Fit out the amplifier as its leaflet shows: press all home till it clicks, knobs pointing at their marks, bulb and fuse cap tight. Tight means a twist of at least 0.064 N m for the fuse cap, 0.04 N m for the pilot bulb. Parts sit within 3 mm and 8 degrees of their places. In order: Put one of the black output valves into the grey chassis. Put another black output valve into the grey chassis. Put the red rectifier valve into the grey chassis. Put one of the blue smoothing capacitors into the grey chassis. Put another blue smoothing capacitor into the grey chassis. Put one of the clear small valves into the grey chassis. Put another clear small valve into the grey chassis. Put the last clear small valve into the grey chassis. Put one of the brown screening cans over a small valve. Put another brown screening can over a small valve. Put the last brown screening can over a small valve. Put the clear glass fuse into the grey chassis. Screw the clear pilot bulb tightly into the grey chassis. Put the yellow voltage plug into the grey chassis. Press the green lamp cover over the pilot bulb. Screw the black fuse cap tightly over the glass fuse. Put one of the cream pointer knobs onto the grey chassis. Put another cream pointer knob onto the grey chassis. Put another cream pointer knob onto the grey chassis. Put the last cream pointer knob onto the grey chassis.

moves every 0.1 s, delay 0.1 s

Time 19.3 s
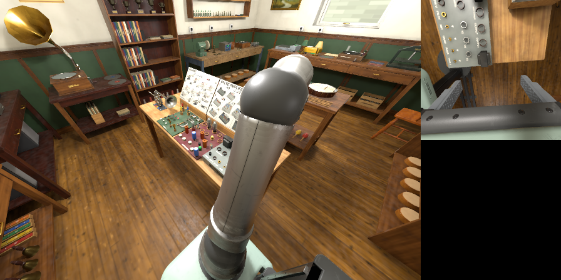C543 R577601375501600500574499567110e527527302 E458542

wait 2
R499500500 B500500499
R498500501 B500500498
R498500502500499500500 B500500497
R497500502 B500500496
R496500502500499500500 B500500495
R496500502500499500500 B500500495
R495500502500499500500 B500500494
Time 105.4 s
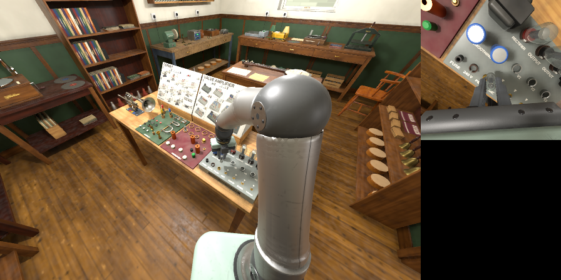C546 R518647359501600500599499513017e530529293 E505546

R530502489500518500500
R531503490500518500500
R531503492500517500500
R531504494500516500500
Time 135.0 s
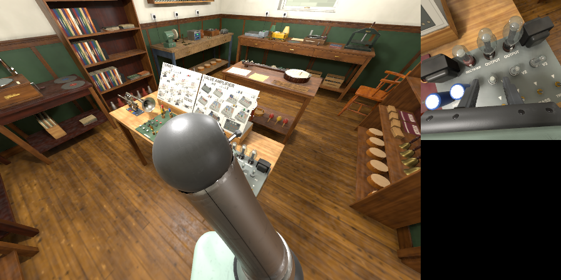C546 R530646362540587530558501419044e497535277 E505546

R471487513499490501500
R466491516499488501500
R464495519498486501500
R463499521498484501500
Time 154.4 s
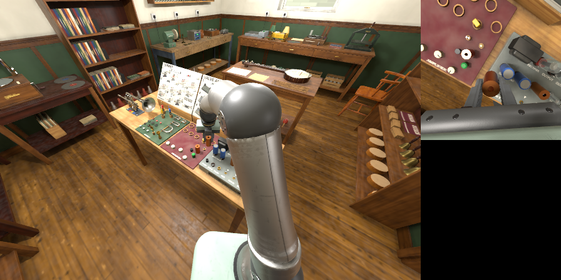C546 R501636380500600510600501498028e518535298 E505546

R536498477499507499500
R536499477500507499500
R536500477500508500500
R536501478500508500500
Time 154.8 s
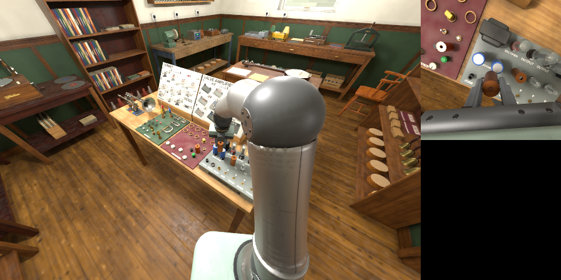C546 R517635369501600509599500487028e525528288 E505546

R537502478499507500500
R537501479499506500500
R535502482500505500500
R531502485500505499500
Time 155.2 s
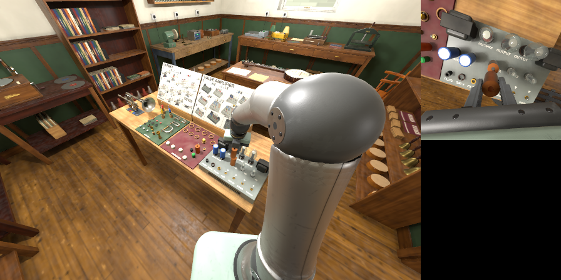C546 R533636360502600509597501476028e532525281 E505546

R526503489
R520504492500502500500
R514505494
R509506496
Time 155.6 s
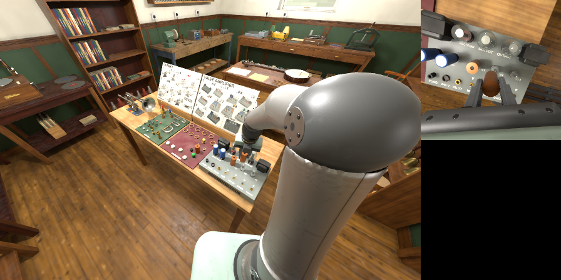C546 R544637355502600509596500472028e536523278 E505546

R504508498
R501510500
R500511500
R500512500
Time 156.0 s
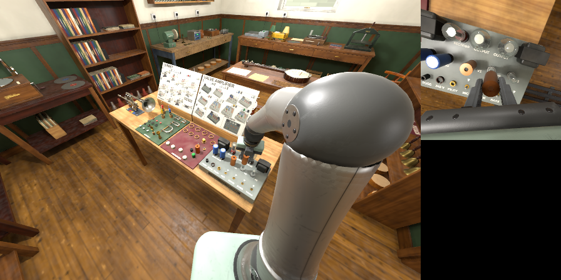C546 R545641354502600509596500472028e536524279 E505546

R500513500
R500513500
R500513500
R500514500
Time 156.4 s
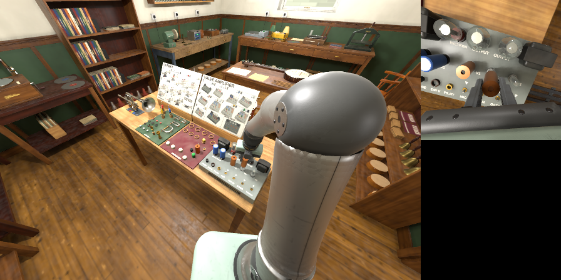C546 R545647354502600509596500472028e535525283 E505546

R500513501
R500510500
R500507500
R500504499
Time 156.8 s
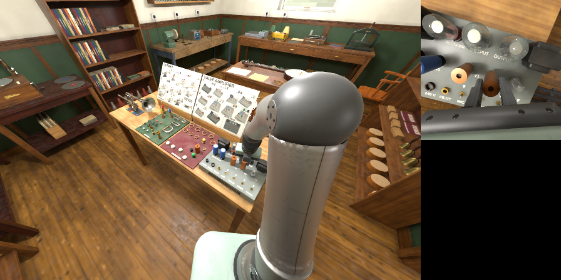C546 R545652354502600509596500472028e534527288 E505546

R500502500
R500501500
hold
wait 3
R500502500
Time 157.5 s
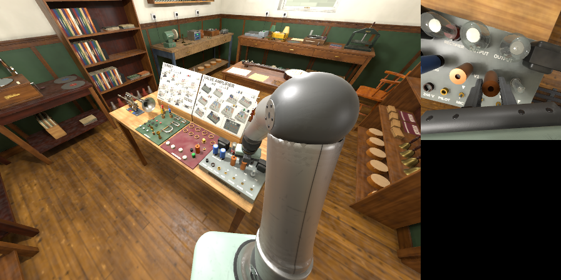C546 R545653354502600509596500472028e534527288 E505546

R500503499
R500504499499501500500
R499504500
R499504500
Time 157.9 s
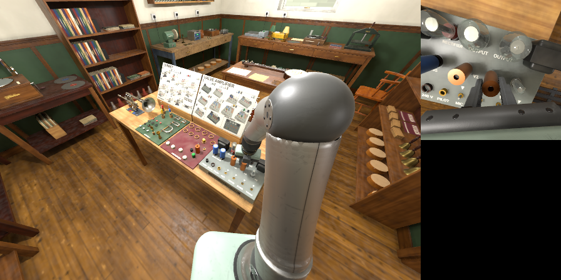C546 R545654354502600508596500471028e534528289 E505546

R500505500
R500505500
R500505500
R500504500
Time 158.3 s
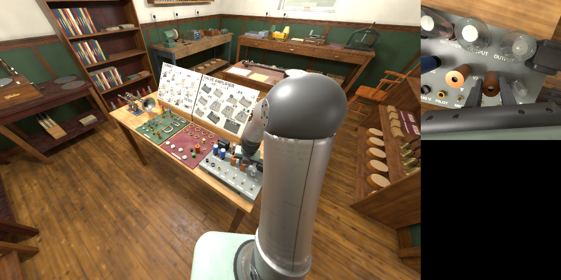C546 R545656354502600508596500471028e533528291 E505546

R500504501
R500505501
R500506501
R500507501
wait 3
R500506501
R500504500
R500502500
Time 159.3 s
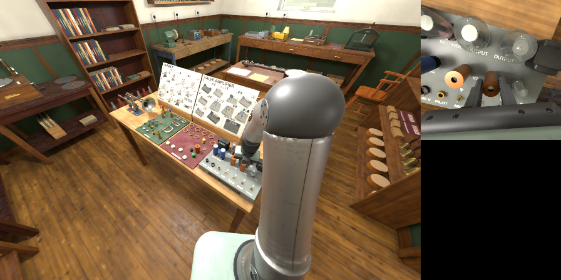C546 R545657354502600508596500471028e533529292 E505546

R500500500
R500499500
R500498501
R500498501
R500499500
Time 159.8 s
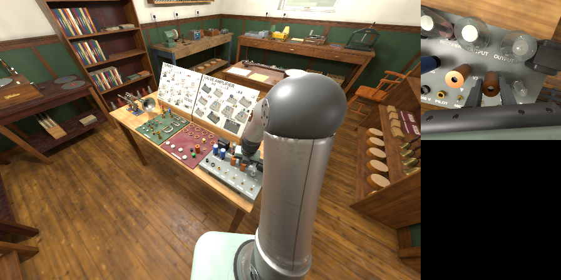C546 R545656354502600508596500471028e533528291 E505546

hold
hold
R500499500
R500498500
R500497499
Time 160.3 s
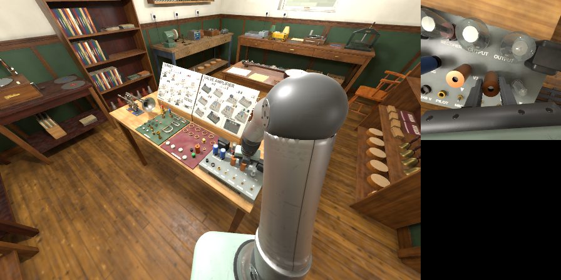C546 R545656354502600508596500471028e533528291 E505546

R500496499
R500496500
R500496500
R500496500
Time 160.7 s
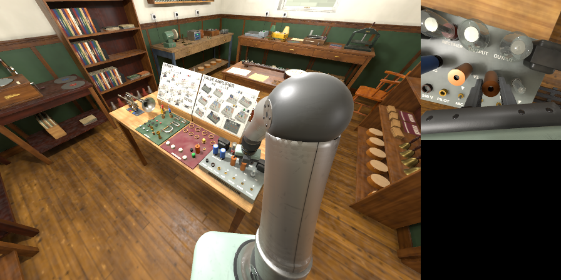C546 R545654354502600508596500471028e534528290 E505546

hold
hold
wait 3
R500502500
R500503500
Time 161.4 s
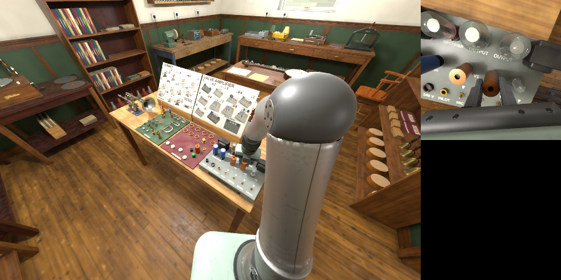C546 R545653354502600508596500471028e534527289 E505546

R500504501
R500505501
R499505501
R499505500
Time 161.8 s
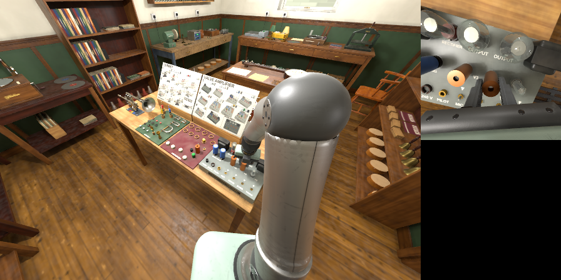C546 R545655354502600508596500471028e534528291 E505546

R499505500
R500505500
R500504501
R500506501
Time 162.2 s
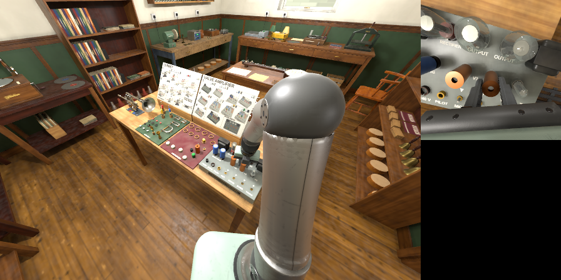C546 R545657355503600508596500471028e533529292 E505546

R500507501
R500509501
hold
R500510500
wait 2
R500509500
hold
R500507500
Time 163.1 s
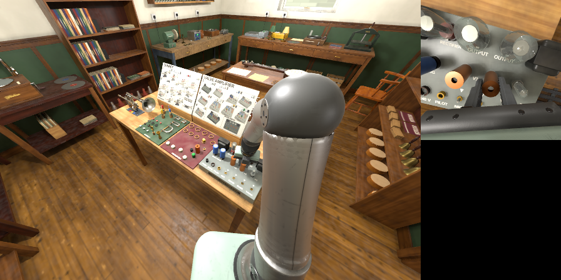C546 R545657355503600508596500471028e533529292 E505546

R500506500
R500503500
R500501499
R500499499
R500498499
R500498500
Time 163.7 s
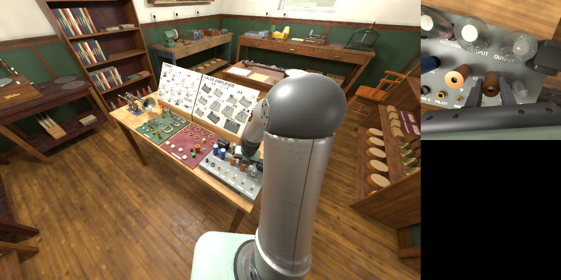C546 R545656354503600508596500471028e533528291 E505546

R500498500
Re496500499
hold
hold
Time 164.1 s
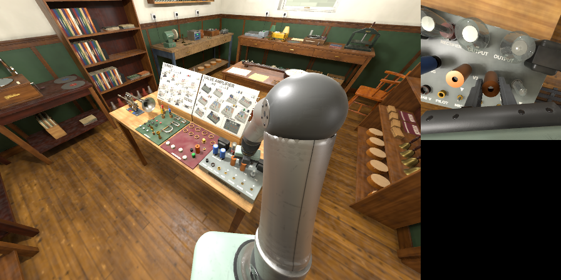C546 R545656354502600508596500471028e533528291 E505546

hold
R500499500
R500497500
R500495500
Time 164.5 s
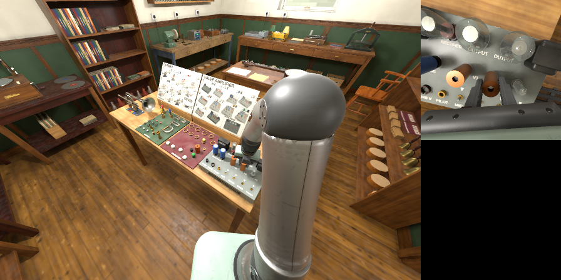C546 R545655354502600508596500471028e533528291 E505546

R499493500
R500490500
R500488500
R500488500
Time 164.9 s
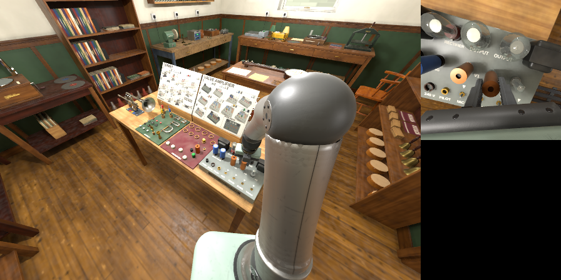C546 R545652354502600508596500471028e533527288 E505546

R500489500
R500493500
hold
R500502500
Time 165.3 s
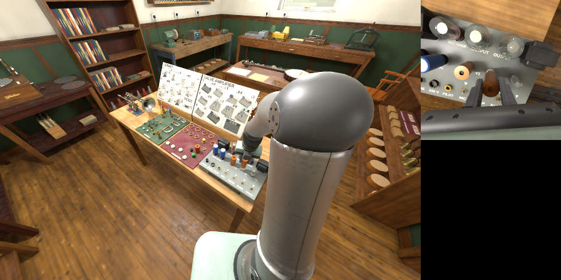C546 R545648354502600508596500471028e534526285 E505546

R500505500
R500508501
R501509501
R501509500
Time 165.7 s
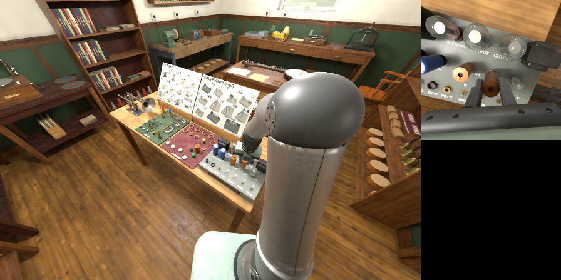C546 R545650354502600508596500471028e533526286 E505546

R500508500
R500507500
R500506499
R500504499
